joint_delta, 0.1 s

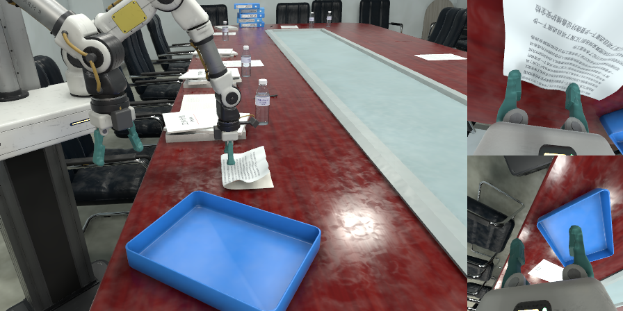R joints -27 26 8 105 -5 50 37, 399 49 231, 0 0 -100, 0 100 0, 72. L joints 39 50 -9 110 20 22 -14, 309 454 46, 0 0 -100, 77 -64 0, 72. Torso joints 680. Camera 1015 -258 535, -62 65 -44, 72 69 -2

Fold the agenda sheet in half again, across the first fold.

L475451471483484571523500
